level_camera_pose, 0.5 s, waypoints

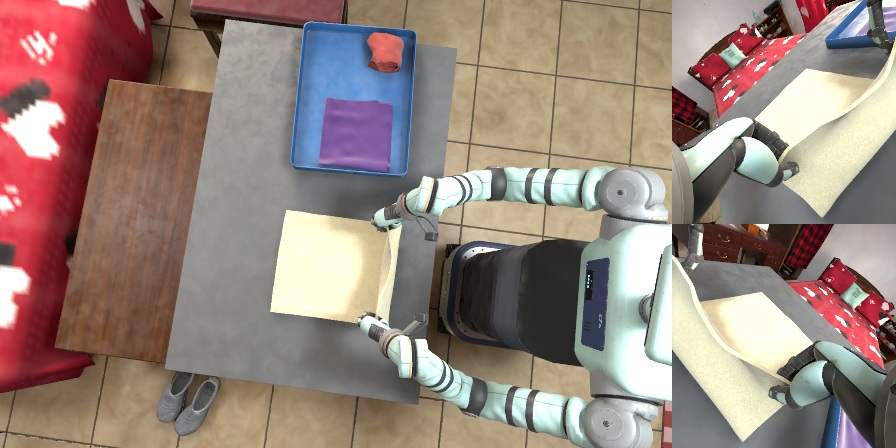R 125 1131 126, 11 98 -17, -99 11 -4, 0, tips 13 31 104, 18 44 105, 3 45 105. L 93 1132 -98, 15 98 14, 95 -10 -30, 1, tips 13 -31 103, 18 -45 104, 3 -46 104. Base. Camera 2034, 0 99 12, 100 0 0
R531783282511598483401511496000t500500500i500500500m500500500 L523783225515598514595490470001t500500500i500500500m500500500 B500500500

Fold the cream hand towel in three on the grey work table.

R522791283537591479407537496000t501512496i499493497m500497499 L514791227541591510589463472000t501490497i500506497m500502500
